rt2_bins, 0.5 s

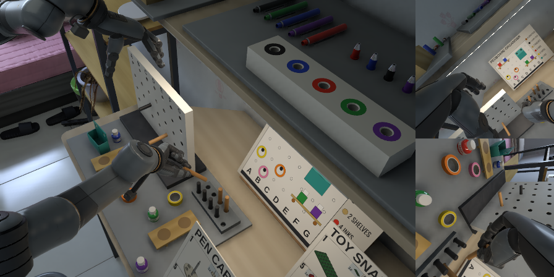R 695 -140 135, 71 -25 -66, 8 96 -28, 1, tips 17 37 123, 24 52 123, 6 57 124, -14 43 57. L 630 -38 432, 0 0 -100, -100 0 0, 96, tips 17 13 122, 29 -106 123, 6 -107 125, -18 -107 121. Camera 476 -727 921, 30 62 -73, 90 -44 0

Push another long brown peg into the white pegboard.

0 102 149 119 85 88 178 255 127 125 130 128 129 129 128 129 129 128 128 128 128 128 128 128 128 128 0 128 128 128 128 128 128 128 128 128 128 128 128
